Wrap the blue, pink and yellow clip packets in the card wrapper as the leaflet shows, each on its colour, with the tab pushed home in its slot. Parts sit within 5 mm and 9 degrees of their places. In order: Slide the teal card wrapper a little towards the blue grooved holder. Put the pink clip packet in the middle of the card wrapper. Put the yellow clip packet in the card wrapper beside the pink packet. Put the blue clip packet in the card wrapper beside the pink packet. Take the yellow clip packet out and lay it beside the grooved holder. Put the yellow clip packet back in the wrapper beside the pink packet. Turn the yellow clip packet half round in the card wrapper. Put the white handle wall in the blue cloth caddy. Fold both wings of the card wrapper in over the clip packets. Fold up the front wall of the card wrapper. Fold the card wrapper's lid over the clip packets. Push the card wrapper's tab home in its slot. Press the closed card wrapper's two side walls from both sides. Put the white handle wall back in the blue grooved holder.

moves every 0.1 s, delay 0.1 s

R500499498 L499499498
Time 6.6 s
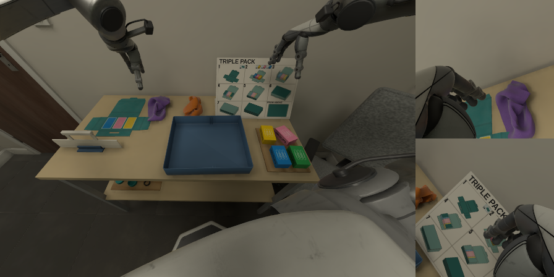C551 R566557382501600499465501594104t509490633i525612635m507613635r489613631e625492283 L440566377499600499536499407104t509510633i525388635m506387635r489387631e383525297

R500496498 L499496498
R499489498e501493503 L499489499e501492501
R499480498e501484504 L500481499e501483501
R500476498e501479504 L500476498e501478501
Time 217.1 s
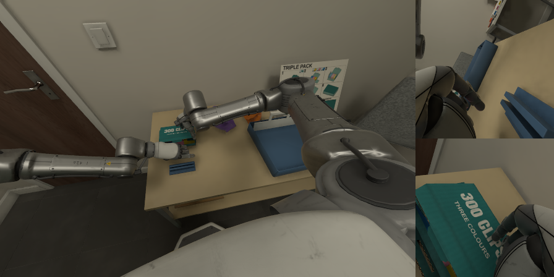C551 R474635372511599491438514577065t510500633i511615631m507547581r489543571e575570357 L471642342537582543407534515050t511494634i516404636m507453580r489456571e368562285

R502519493499497501500i511481506
R501519493498498500500i511478506
R501519492497498499500i512475506
R500518493i512473505
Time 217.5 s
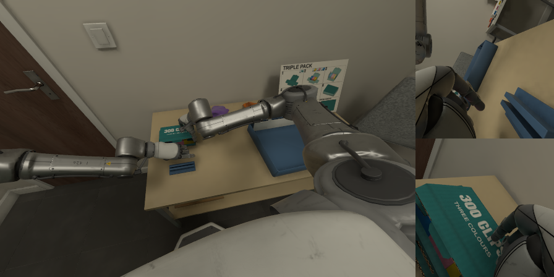C551 R474636372503600498438503578064t510500633i512614632m507547581r489543571e579575355 L471642342537582543407534515050t511494634i516404636m507453580r489456571e367562285

R500517493i512471505
Ri512468505
Ri512467504
Ri511465504 L499498499
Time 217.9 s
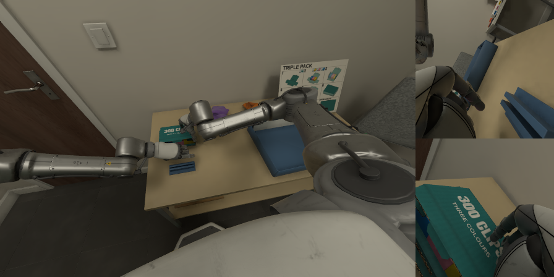C551 R474636373502600499438502578062t510500633i517610634m507547581r489543571e579576354 L471642342537582543407534515050t511494634i516404636m507453580r489456571e368562285

R501515495i508464503e492493505 L495492499
R502513498i506464502 L490485499
R504512499i506464502 L485476498
R507511498i505465501 L482469498
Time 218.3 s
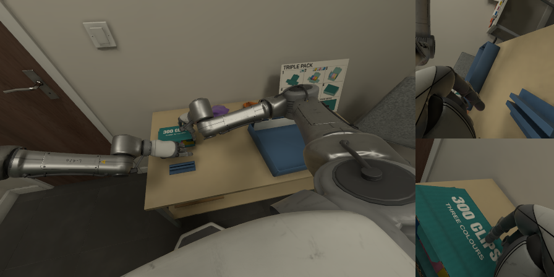C551 R474635374502600498438503578060t510500633i521605635m507547581r489543571e579573355 L467635341537582543407534514050t511494634i516404636m507453580r489456571e366554283

R512512497 L479467502
R517513498i500471499 L478470509
R519514500 L479479522499501500500
R520514501t500501501i495477499 L481489532499502500500
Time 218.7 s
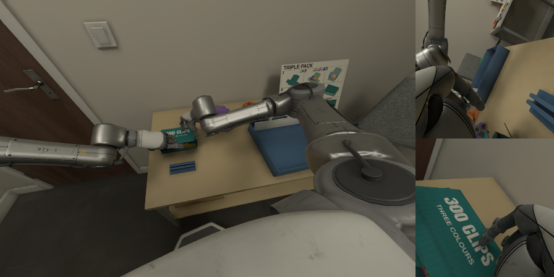C551 R478634375503600496436505577056t510499633i527594637m507547581r489543571e584572355 L458623346538582543407535515050t511494634i516404636m507453580r489456571e367535284

R521515502t500502501i494481499 L483496538499502500500
R522515503i494484499 L483499539499502501500
R521515503t501504501i494487500 L484500539
R520515502i494490500 L485502537500501501500
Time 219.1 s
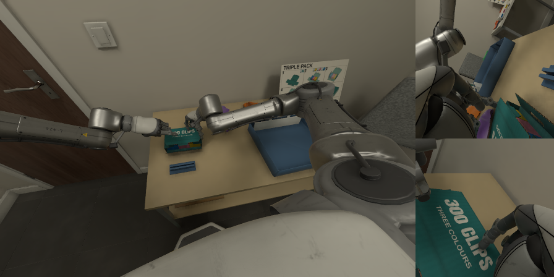C551 R484634376503600496435505576053t510499634i524590637m507547581r489543571e589570353 L450622362539583541408535517050t511494634i516404636m507453580r489456571e376529293

R515515501i493493500 L490508529500501500500e513515516
Rt500500499i493494500 L495515520e508521511
Ri494496500 L499518511e502524506
R507514499i495498500 L501517504e498523502
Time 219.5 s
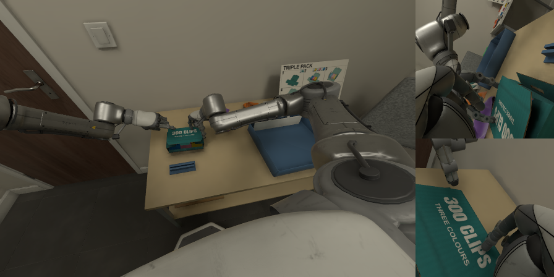C551 R486634376503600495435505576052t511501634i519591637m507547581r489543571e591569352 L447627371539583540408535518050t511494634i516404636m507453580r489456571e380536298

Rt500499500i494500499 L502510501e497515499
Ri494501499
Ri495502499 L501500500
Ri497502500
